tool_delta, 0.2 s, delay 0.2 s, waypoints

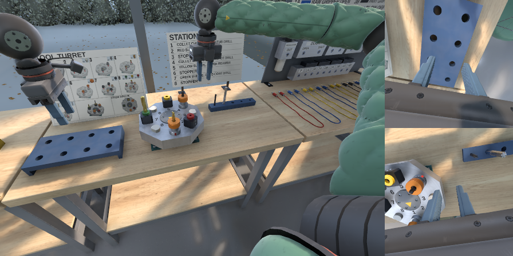R 48 264 621, -1 100 -1, 94 1 33, 28. L -384 285 389, 0 100 1, 26 1 -97, 51. Base. Camera 460, 0 65 76, 100 0 0

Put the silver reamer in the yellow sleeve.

R520593526500500500500 L500500500500500500500 B500500500
